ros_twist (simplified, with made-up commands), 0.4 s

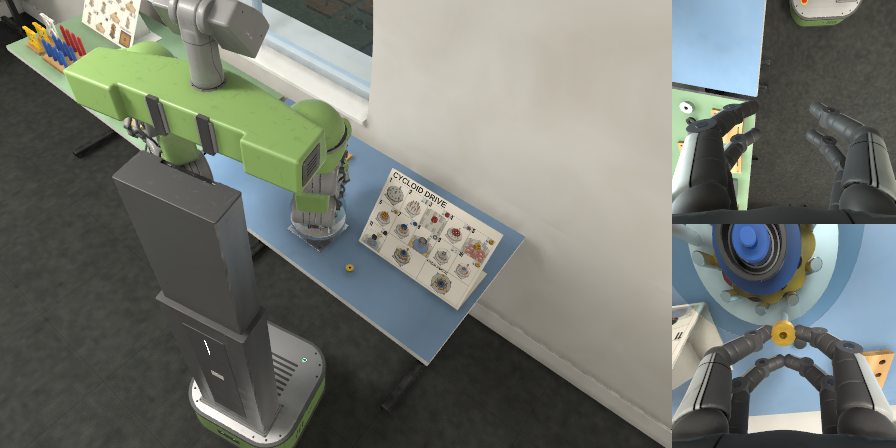R 536 -37 144, 1 0 -100, 33 94 0, 20, tips 19 -18 146, 18 18 146, -18 6 142, -18 -6 142. L 282 519 350, 1 0 -100, -100 6 -1, 56, tips 19 36 146, 18 -36 146, -18 -36 146, -18 36 146. Base. Camera -586 -561 1462, 57 26 -78, 45 -89 4

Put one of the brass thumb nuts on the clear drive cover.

right_twist: {linear: {x: -0.028, y: -0.027, z: 0.000}, angular: {x: -0.01, y: 0.00, z: -2.14}}
right_gripper: {position: 0.004}
right_thumb: {thumb_x: 0.000, thumb_y: 0.000, thumb_z: 0.000}
right_index: {index_x: 0.000, index_y: 0.000, index_z: 0.000}
right_middle: {middle_x: 0.000, middle_y: 0.000, middle_z: 0.000}
right_ring: {ring_x: 0.000, ring_y: 0.000, ring_z: 0.000}
left_twist: {linear: {x: 0.000, y: 0.000, z: 0.000}, angular: {x: 0.00, y: 0.00, z: 0.00}}
left_gripper: {position: 0.056}
left_thumb: {thumb_x: 0.000, thumb_y: 0.000, thumb_z: 0.000}
left_index: {index_x: 0.000, index_y: 0.000, index_z: 0.000}
left_middle: {middle_x: 0.000, middle_y: 0.000, middle_z: 0.000}
left_ring: {ring_x: 0.000, ring_y: 0.000, ring_z: 0.000}
cmd_vel: {linear: {x: 0.000, y: 0.000}, angular: {z: 0.000}}
